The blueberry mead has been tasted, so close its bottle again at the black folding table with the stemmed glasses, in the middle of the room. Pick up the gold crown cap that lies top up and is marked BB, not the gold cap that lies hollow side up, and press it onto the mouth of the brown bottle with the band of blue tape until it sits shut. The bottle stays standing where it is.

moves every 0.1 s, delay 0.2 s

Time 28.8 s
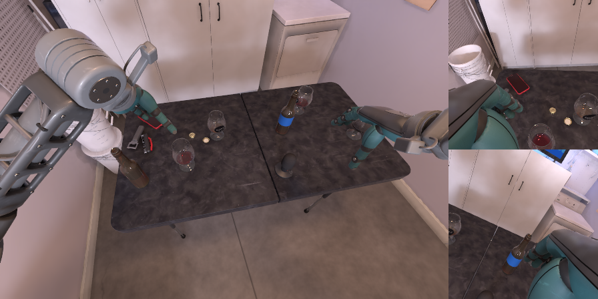C556 R572587313488599512498488599096t515488623i521606624m504606625r487607622e642594242 L463585329541591507561478424096t515512623i521394624m504394625r487393622e400578250

hold
B503500497
B512500490
B524500480
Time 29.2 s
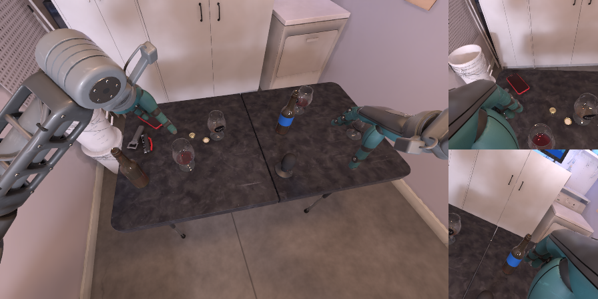C556 R572587313488599512498488599096t515488623i521606624m504606625r487607622e642594242 L463585329541591506561478424096t515512623i521394624m504394625r487393622e400578250

B536500469
B547501459
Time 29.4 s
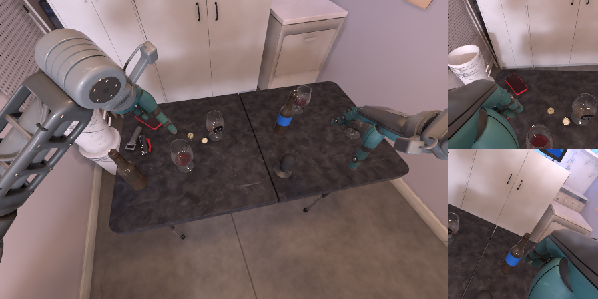C556 R571586315488599512500488599096t515488623i521606624m504606625r487607622e640593243 L462583332541591506560478423096t515512623i521394624m504394625r487393622e398576252

B556503452
B563505447
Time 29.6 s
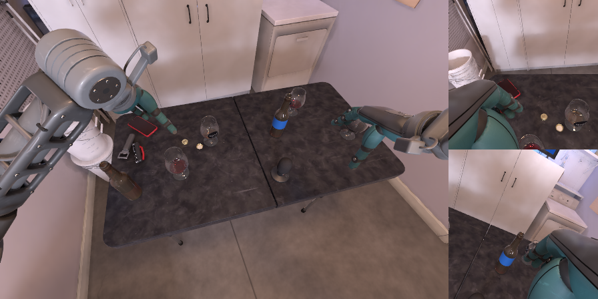C556 R574586320488599512500488599096t515488623i521606624m504606625r487607622e643594248 L464584337541591506560478423096t515512623i521394624m504394625r487393622e401577255

B567508443
B568511441
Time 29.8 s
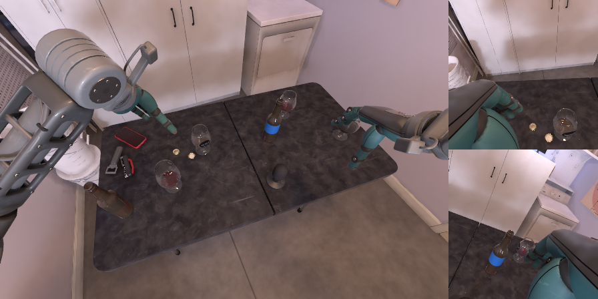C555 R572588317488599512501488599096t515488623i521606624m504606625r487607622e640595244 L462585335541591505559478422096t515512623i521394624m504394625r487393622e398579253

B567513442
B563515445
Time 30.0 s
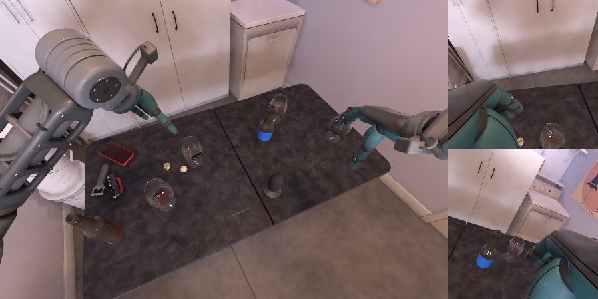C555 R575589313488599512499488599096t515488623i521606624m504606625r487607622e644596241 L465586330541591506561478424096t515512623i521394624m504394625r487393622e403579246

B557516449
B549516455
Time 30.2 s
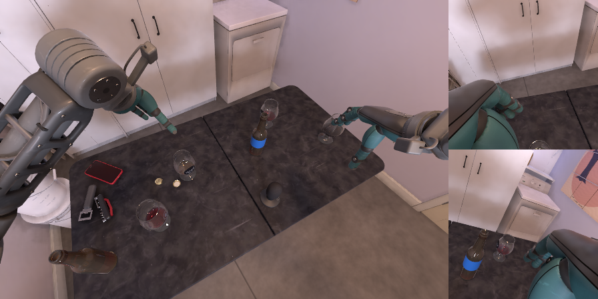C554 R569585322488599512499488599096t515488623i521606624m504606625r487607622e639593250 L460583339541591506560478423096t515512623i521394624m504394625r487393622e397576256

B539514464
B528511473
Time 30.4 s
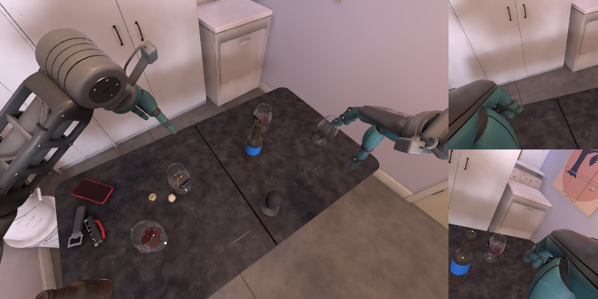C555 R574586317488599512501488599096t515488623i521606624m504606625r487607622e641594244 L465584336541591505559478422096t515512623i521394624m504394625r487393622e400577259

B517507484
hold
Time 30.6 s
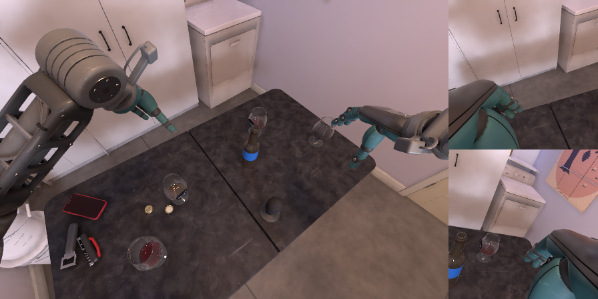C556 R572587317488599512500488599096t515488623i521606624m504606625r487607622e641594244 L463584335541591506560478423096t515512623i521394624m504394625r487393622e399578257

hold
hold
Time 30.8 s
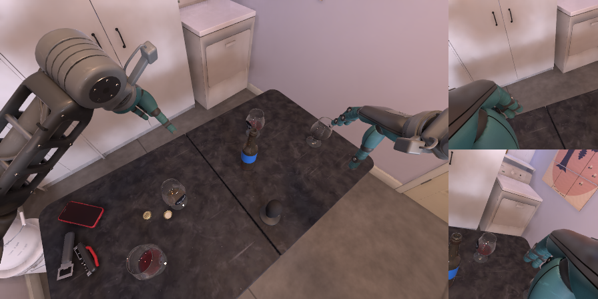C555 R574586316488599512498488599096t515488623i521606624m504606625r487607622e644594245 L464584331541591507561478424096t515512623i521394624m504394625r487393622e402577251

hold
hold
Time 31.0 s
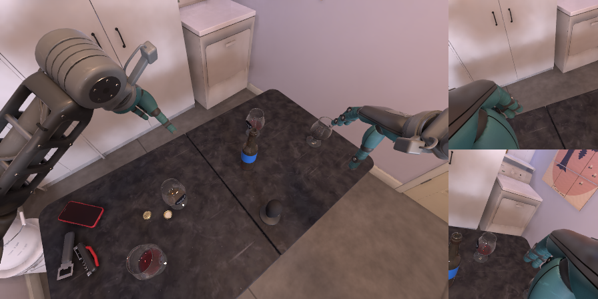C555 R574587315488599511498488599096t515488623i521606624m504606625r487607622e644594245 L464584331541591507561478424096t515512623i521394624m504394625r487393622e402577252

hold
hold
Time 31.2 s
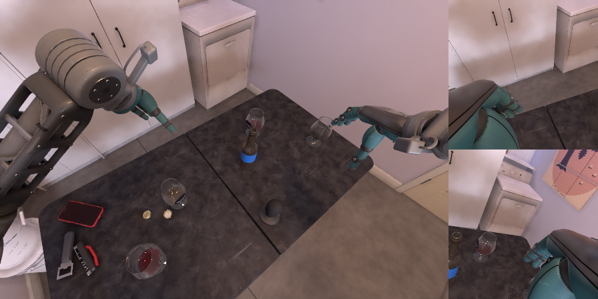C555 R574586316488599511498488599096t515488623i521606624m504606625r487607622e644594245 L464584331541591507561478424096t515512623i521394624m504394625r487393622e402577252

hold
Li499500500m500510500r500504501
Li497500500m500534493r500524499
Li495500500m501555471r501558481
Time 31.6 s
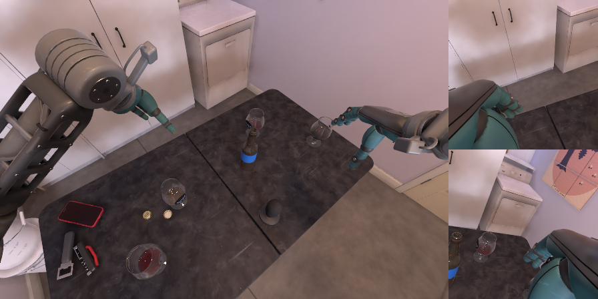C555 R574586315488599511498488599096t515488623i521606624m504606625r487607622e644594245 L464584331541591507561478424096t515512623i521394624m504394625r487393622e402577252

Li495500500m502549457r502560455
Lm502527461r503539449
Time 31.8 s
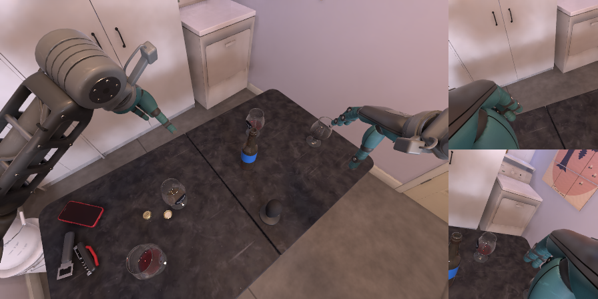C555 R574586315488599511498488599096t515488623i521606624m504606625r487607622e644594245 L464584331541591507561478424096t515512623i520394624m504407625r487401622e402577252

Lm501508479
Lm500502493r501500485
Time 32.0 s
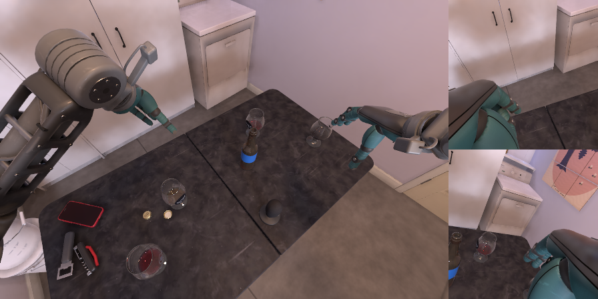C555 R574586315488599511498488599096t515488623i521606624m504606625r487607622e644594245 L464584331541591507561478424073t515512623i516395624m505452591r489457591e402577252

Lm500501495r500500495
Lr500499497
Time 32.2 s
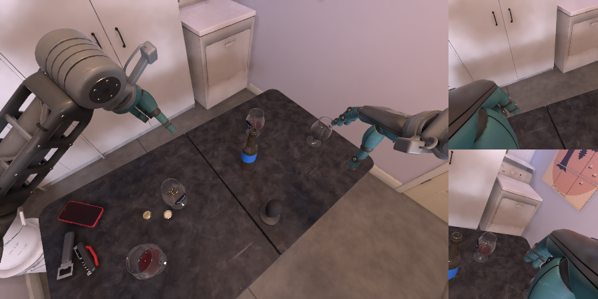C555 R574586315488599511498488599096t515488623i521606624m504606625r487607622e644594245 L464584331541591507561478424072t515512623i515395624m506456580r490461572e402577252

hold
Lt500497501i500506501
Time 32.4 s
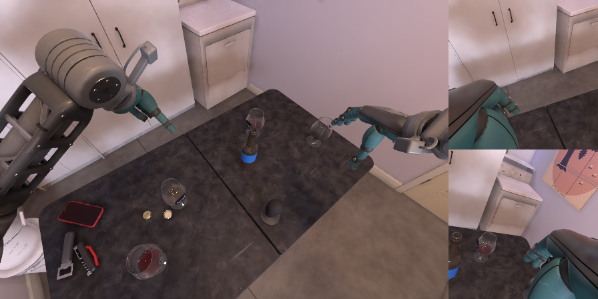C555 R574586315488599511498488599096t515488623i521606624m504606625r487607622e644594245 L464584331541591507561478424072t515512623i515395624m506456577r490460567e402577252

L497503498502502501500t500488501i500517498
L494506494505505503500i500517497
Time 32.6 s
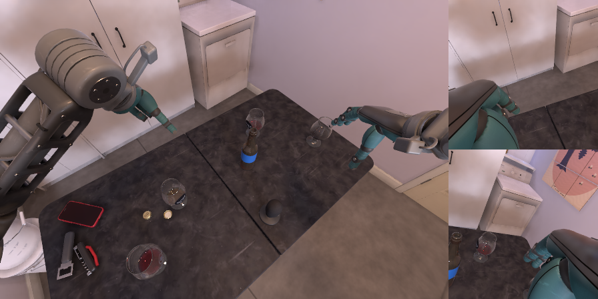C555 R574586315488599511498488599096t515488623i521606624m504606625r487607622e644594245 L464584331541591507561478424072t515512623i515395624m506457575r490460566e402577252

L489511490508509505500t500488500i500515489
L487514488510512507500t500491496i501513485
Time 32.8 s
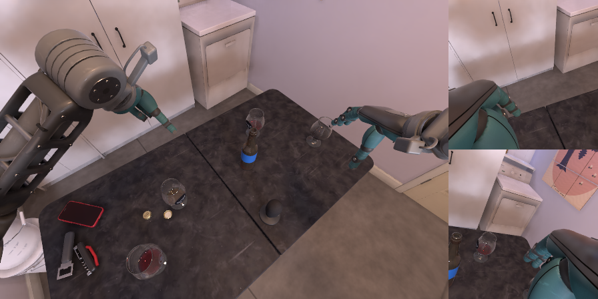C555 R574586316488599511498488599096t515488623i521606624m504606625r487607622e644594245 L464584331541591507561479423064t515508624i515403625m506457575r490459566e401578251

L485516488511513508500t500489490
L485516487512513508500t500488483i500503493
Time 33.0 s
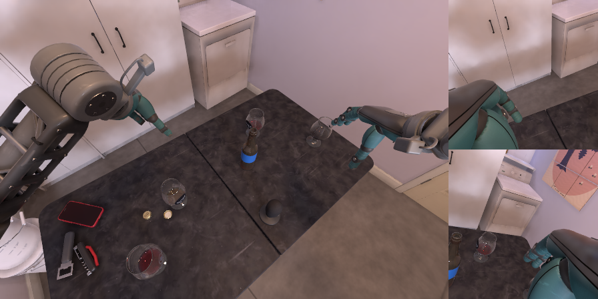C555 R574586315488599511498488599096t515488623i521606624m504606625r487607622e644594245 L462586329538592510557485419049t515500624i515414620m506457575r490459566e398580248

L485516487511513508500t500490486i500500498
L485516486511513508500t500495499i501505499m500500499r500500499
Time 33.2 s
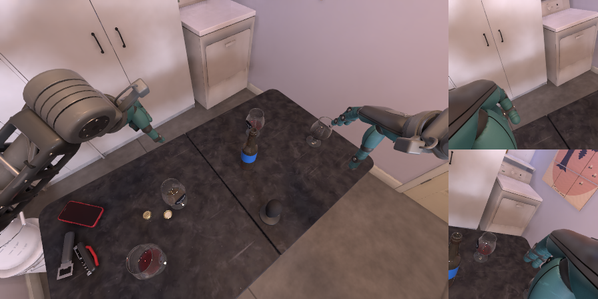C555 R574586315488599511498488599096t515488623i521606624m504606625r487607622e644594245 L458589327534593514550495413038t516493621i516423609m506457575r490459566e393582242

L485516487511513509500t500502502i500501500r500501500
L484516487511513509500t500498498i500503499
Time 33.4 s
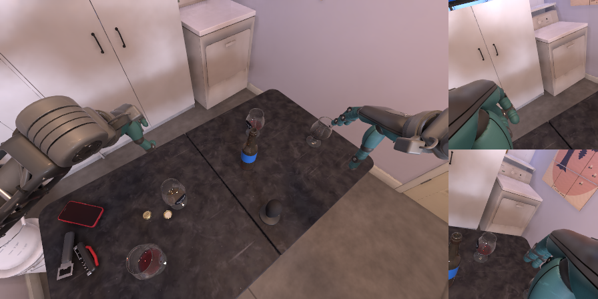C555 R574586315488599511498488599096t515488623i521606624m504606625r487607622e644594245 L454593323529594520539507408029t516484608i516423607m506457575r490459566e386586233

L484516487510513510500t501489494i501507498m500500497r500500498
L484516487509513510500t500500498i500499500m500500501r500499500
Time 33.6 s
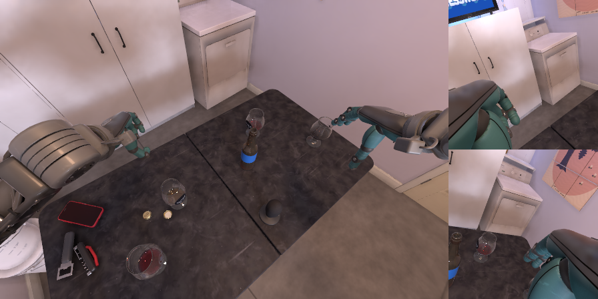C555 R574586315488599511498488599096t515488623i521606624m504606625r487607622e644594245 L452596321526594524532515407028t516484612i517426607m506457574r490460566e383587229

L485516487509513510500t500503499i499496501m500500501r500500501
L485516487509513510500t500505499
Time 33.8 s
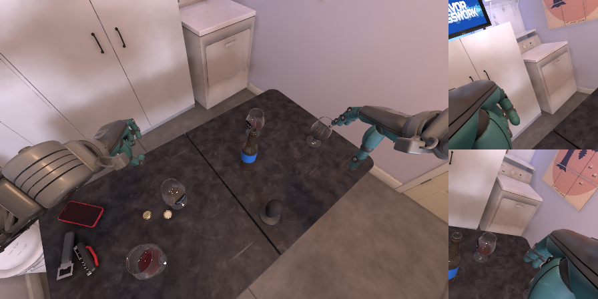C555 R574586315488599511498488599096t515488623i521606624m504606625r487607622e644594245 L448600318520593530519526405021t516479607i517429606m506457572r490460565e378588218

L485517486509513511500
L484516487509513511500i500499500
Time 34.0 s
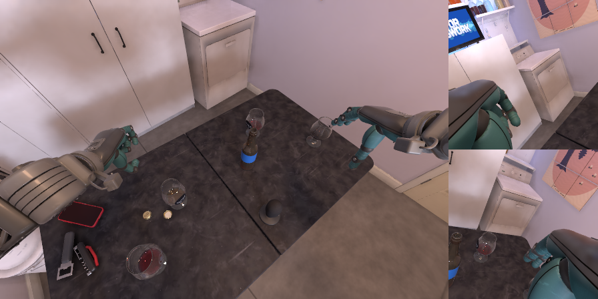C555 R574586315488599511498488599096t515488623i521606624m504606625r487607622e644594245 L444603316517593534508533406027t516483608i516425607m506457574r490460566e375588211

L485516487509513511500
L485516487508513512500
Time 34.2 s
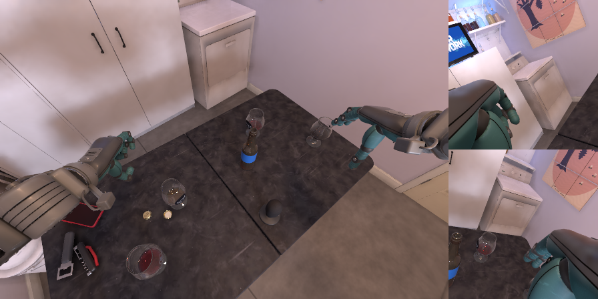C555 R574586315488599511498488599096t515488623i521606624m504606625r487607622e644594245 L442606314514592537500538407028t516483607i516424607m506457574r490460566e374588207

L485517487507512513500
L484516487507512513500
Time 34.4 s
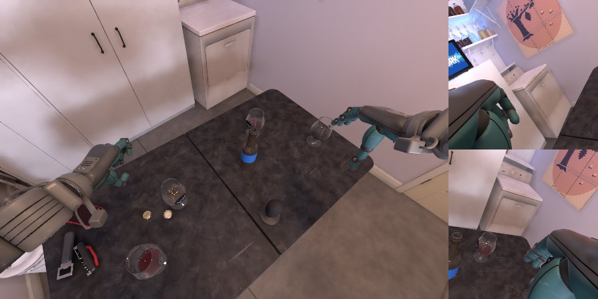C555 R574586315488599511498488599096t515488623i521606624m504606625r487607622e644594245 L438609311509590543485544412028t516483606i516423607m506457574r490460566e371585196

L484516487507512512500
L484517487507512513500
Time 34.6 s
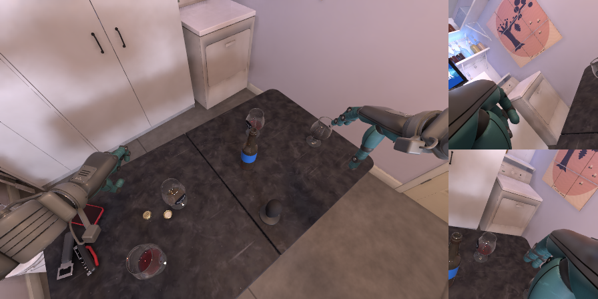C555 R574586315488599511498488599096t515488623i521606624m504606625r487607622e644594245 L435612309506588546476546415028t516483606i516423607m506457574r490460566e371584193

L484519487506512513500
L484523487504512513500
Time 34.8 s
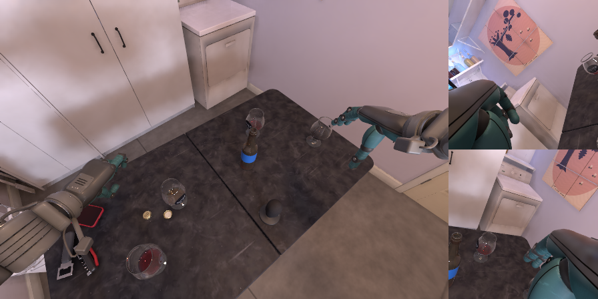C555 R574587315488599511498488599096t515488623i521606624m504606625r487607622e644594245 L431616306501586552462548421028t516483606i516423607m506457574r490460566e370581185

L486533490497511511500
L489543494490509508500
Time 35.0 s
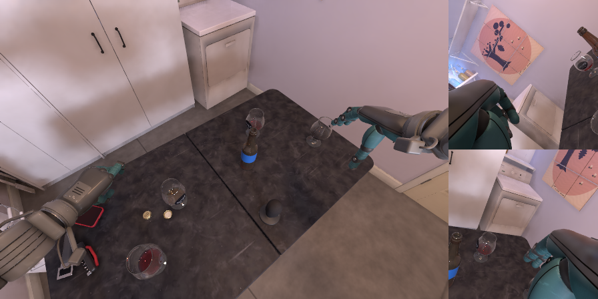C555 R574586315488599511498488599096t515488623i521606624m504606625r487607622e644594245 L429619304498584554453548425028t516483606i516423607m506457574r490460566e370579183

L493545498485506503500
L497543501482503500500
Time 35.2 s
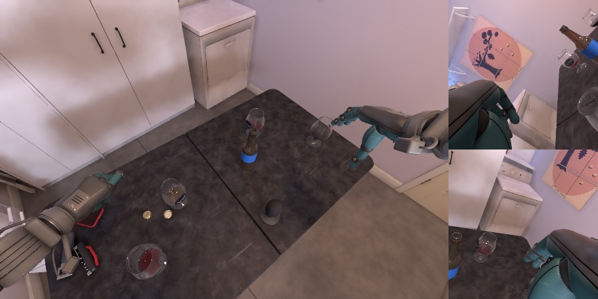C555 R574587315488599511498488599096t515488623i521606624m504606625r487607622e644594245 L425628301496585553442541429028t516483606i516423607m506457574r490460566e370579182

L499541502480501499500e501509526
L500542503480500498500
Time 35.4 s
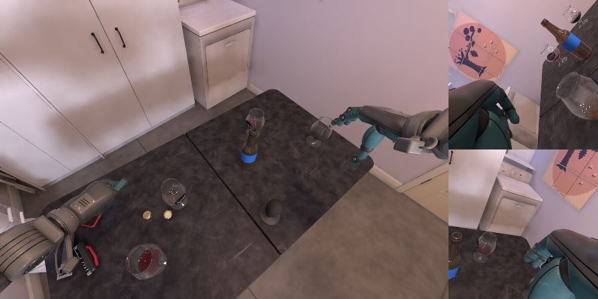C555 R574586315488599511498488599096t515488623i521606624m504606625r487607622e644594245 L424635300496589546439534428028t516483606i516423607m506457574r490460566e370580183

L500544503481500498500
L500548503481500498500
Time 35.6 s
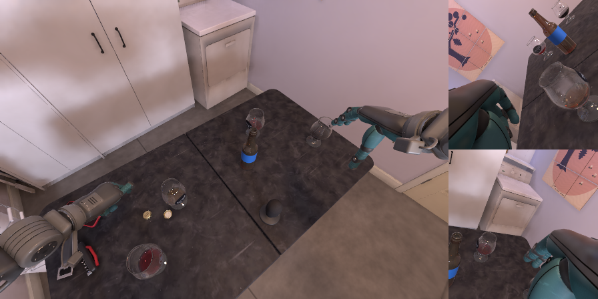C555 R574586315488599511498488599096t515488623i521606624m504606625r487607622e644594245 L424644300497594533439525425028t516483606i516423607m506457574r490460566e370582189

L500545503484500499500
L500538502488500499500
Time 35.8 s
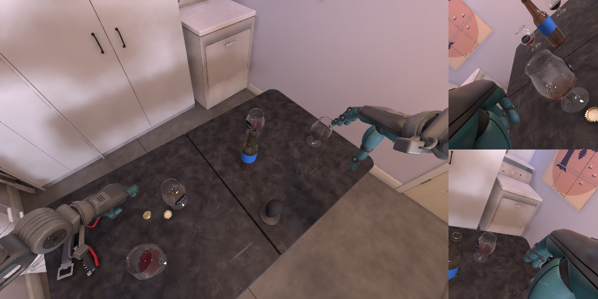C555 R574587315488599511498488599096t515488623i521606624m504606625r487607622e644594245 L424655300499599517439513422028t516483606i516423607m506457574r490460566e372587198

L500528501493500500500
L499521501496500500500
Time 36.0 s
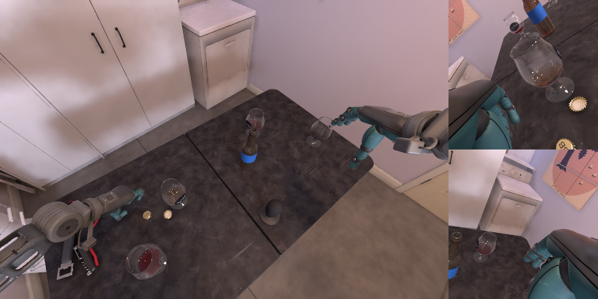C555 R574587316488599511498488599096t515488623i521606624m504606625r487607622e644594245 L424662300500600508439506421028t516483606i516423607m506457574r490460566e373588200

L499512500498500500500
L500505500
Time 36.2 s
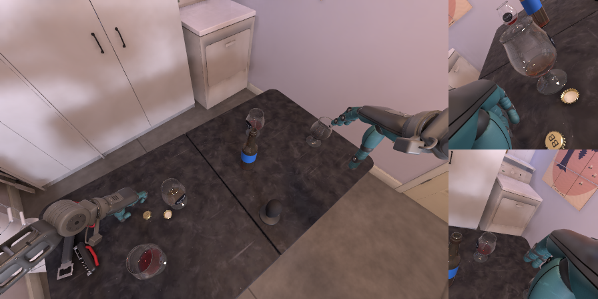C555 R574587315488599511498488599096t515488623i521606624m504606625r487607622e644594245 L424670300500600502439501421028t516483606i516423607m506457574r490460566e374592204

hold
hold
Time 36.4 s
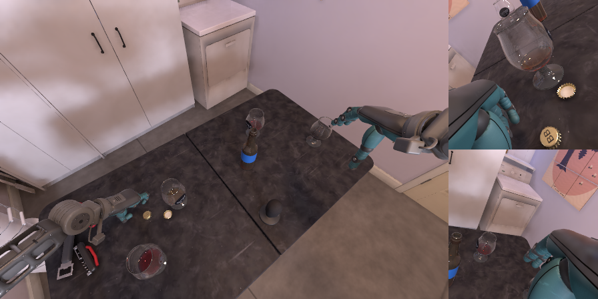C555 R574587315488599511498488599096t515488623i521606624m504606625r487607622e644594245 L424672300500600500439500421028t516483606i516423607m506457574r490460566e375592205

L505503498
L511506495499499500500
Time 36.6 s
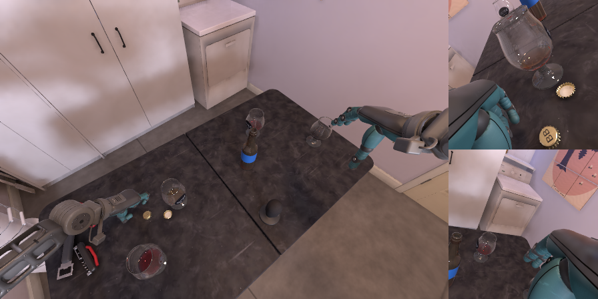C555 R574587315488599511498488599096t515488623i521606624m504606625r487607622e644594245 L424672300500600500439500421028t516483606i516423607m506457574r490460566e375592205

L514511494
L513513494
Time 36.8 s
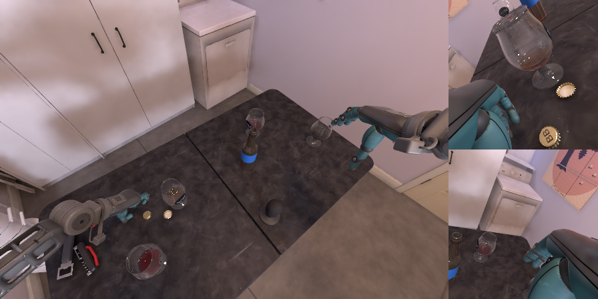C555 R574587315488599511498488599096t515488623i521606624m504606625r487607622e644594245 L425673300500600500439500421028t516483606i516423607m506457574r490460566e375593205

L508513496
L504510499
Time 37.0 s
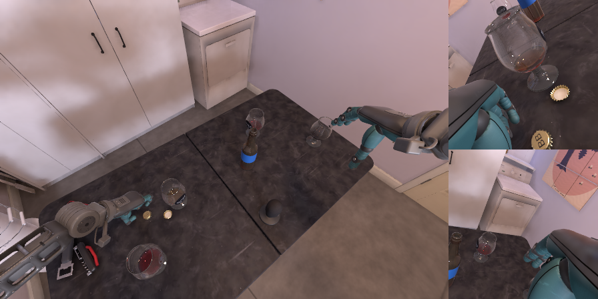C555 R574587315488599511498488599096t515488623i521606624m504606625r487607622e644594245 L428675299500600499440499420028t516483606i516423607m506457574r490460566e375594205

L500506501
hold
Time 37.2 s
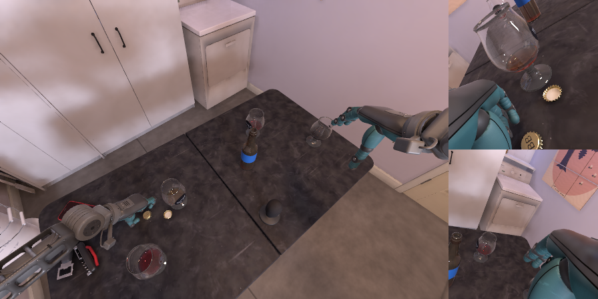C555 R574587315488599511498488599096t515488623i521606624m504606625r487607622e644594245 L429677298500600499440499420028t516483606i516423607m506457574r490460566e376595205

hold
hold
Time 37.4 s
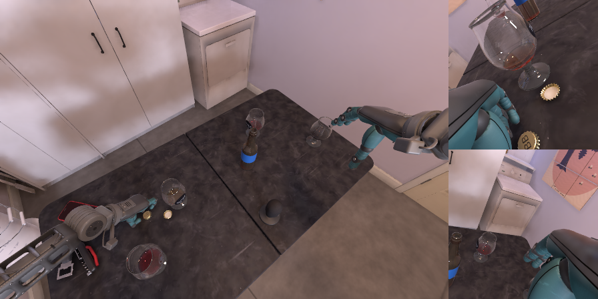C555 R574587315488599511498488599096t515488623i521606624m504606625r487607622e644594245 L429679298500600499439500420028t516483606i516423607m506457574r490460566e376596206

L500501499
L500503498501501500500
L500505498
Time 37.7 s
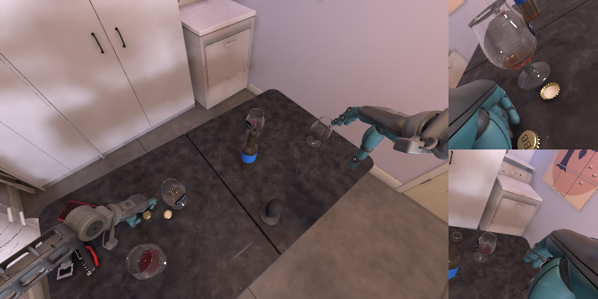C555 R574587315488599511498488599096t515488623i521606624m504606625r487607622e644594245 L429679298500600499440500420028t516483606i516423607m506457574r490460566e376596206

L500506499
L500505500
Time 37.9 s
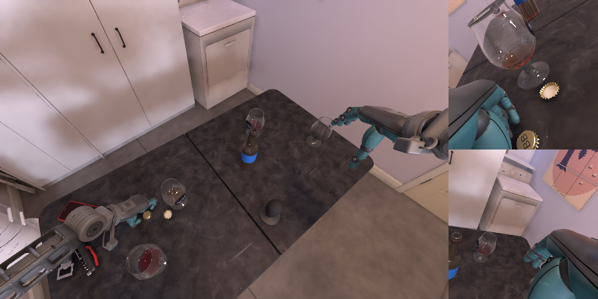C555 R574587315488599511498488599096t515488623i521606624m504606625r487607622e644594245 L429679298500600500439500421028t516483606i516423607m506457574r490460566e376596205

L500505500
L500505500
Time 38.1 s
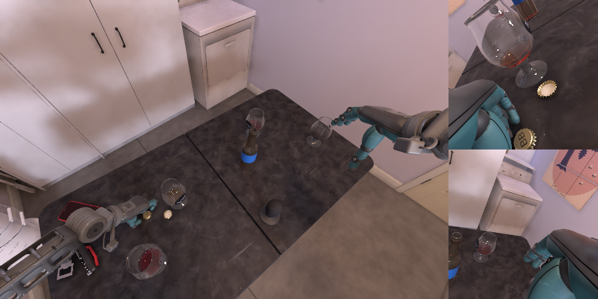C555 R574587315488599511498488599096t515488623i521606624m504606625r487607622e644594245 L429681297500600500439500421028t516483606i516423607m506457574r490460566e376596206

L501504500
L500500500
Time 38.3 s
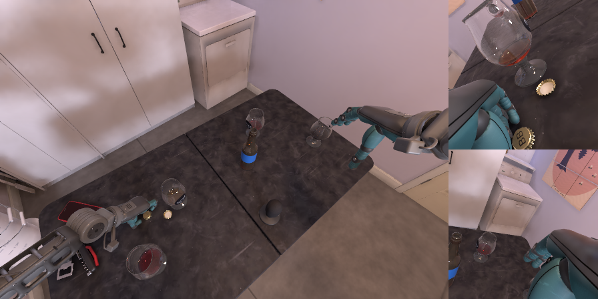C555 R574587315488599511498488599096t515488623i521606624m504606625r487607622e644594245 L429681297500600500439500421028t516483606i516423607m506457574r490460566e376597206

hold
hold
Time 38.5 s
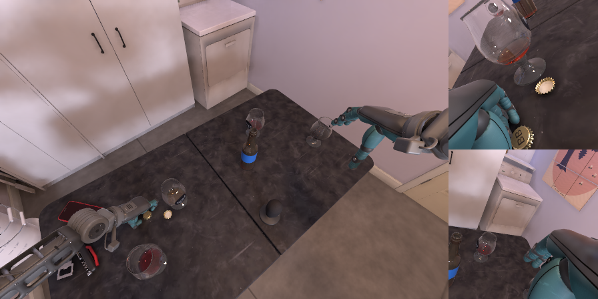C555 R574587315488599511498488599096t515488623i521606624m504606625r487607622e644594245 L429682297500600500439500421028t516483606i516423607m506457574r490460566e376597206

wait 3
Li500501500
L501500500t500495500i500505500
L501501500
Li501505500
Lt501498500i501505500
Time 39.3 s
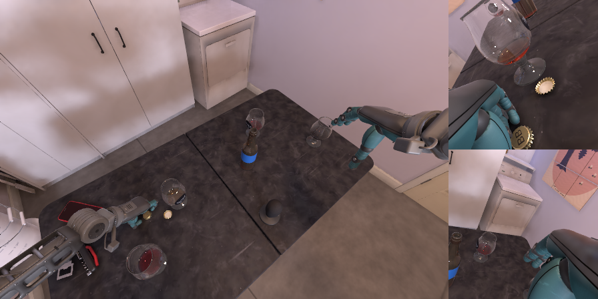C555 R574587315488599511498488599096t515488623i521606624m504606625r487607622e644594245 L429682297500600500439500421024t516481606i516426607m506457574r490460566e376597206

hold
L500501499t500502500i500504500
